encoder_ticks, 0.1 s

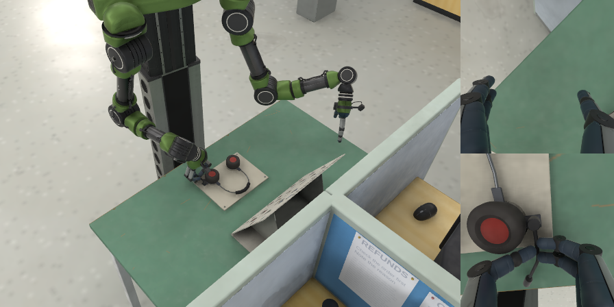R joints -15 -25 126 40 -95 101, 282 -96 869, 0 0 -100, 16 -99 0, 0, tips 0 -10 129, 12 8 130, -12 7 130. L joints 52 14 100 43 -108 106, 416 535 944, 0 0 -100, 78 -62 0, 126, tips 0 75 145, 12 -74 146, -12 -74 147. Torso joints 677. Base. Camera 1346 -614 2307, -57 36 -74, 53 85 0
1881,1762,3485,2500,970,3200,0,0,-10,129,12,8,130,-12,7,130,2639,2202,3191,2532,816,3249,126,0,75,145,12,-74,146,-12,-74,147,677,0,0,2048

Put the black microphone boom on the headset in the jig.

1881,1763,3492,2501,964,3206,6,0,-13,129,12,12,130,-12,11,130,2639,2202,3191,2532,816,3249,126,0,75,145,12,-74,146,-12,-74,147,677,0,0,2048
